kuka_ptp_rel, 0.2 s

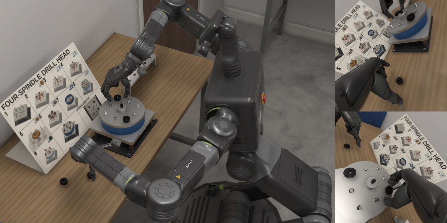R joints 118 26 -92 113 -106 73 -112, 472 14 132, 0 0 -100, 91 42 0, 44, tips 15 18 125, 24 76 126, 6 77 125, -10 40 66, -21 39 60. L joints 115 74 -102 103 115 -60 -35, 484 313 67, 0 0 -100, -53 85 0, 72, tips 15 12 123, 15 -106 124, 6 -44 74, -10 -40 66, -21 -39 60. Torso joints 179. Camera -45 1357 1391, 17 -71 -68, -97 -23 0

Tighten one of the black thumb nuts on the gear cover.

R: PTP_REL {A1 -0.07, A2 0.03, A3 -0.07, A4 0.17, A5 -0.15, A6 -0.03, A7 0.16}
R: GRIP(36.2)
R: SET_thumb({thumb_x 0.5, thumb_y 5.7, thumb_z -0.5})
R: SET_index({index_x -0.5, index_y -4.2, index_z 0.0})
R: SET_middle({middle_x 0.0, middle_y -2.1, middle_z -0.5})
R: SET_little({little_x -0.2, little_y 0.1, little_z -1.0})
L: GRIP(71.9)
